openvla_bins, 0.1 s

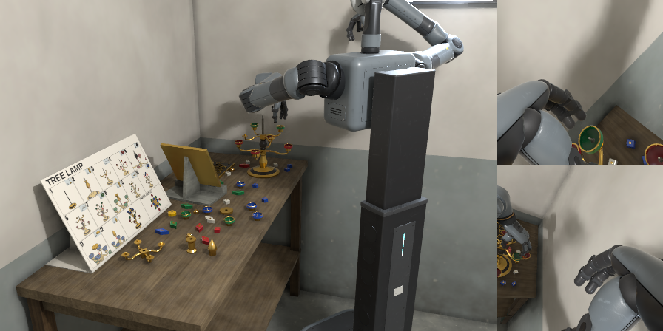R 478 -556 2020, 1 94 33, -63 -25 73, 58, tips 17 10 123, 27 84 124, 6 84 124, -13 40 66. L 147 -228 2221, 4 94 35, -52 32 -79, 57, tips 17 -10 124, 27 -84 125, 6 -84 124, -13 -40 67. Base. Camera 810, -2 -94 -34

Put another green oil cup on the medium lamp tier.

128 128 128 128 128 128 152 128 128 128 128 128 128 128 128 128 128 128 128 123 135 112 129 134 131 152 128 128 128 128 128 128 128 128 128 128 128 128 128 128 128
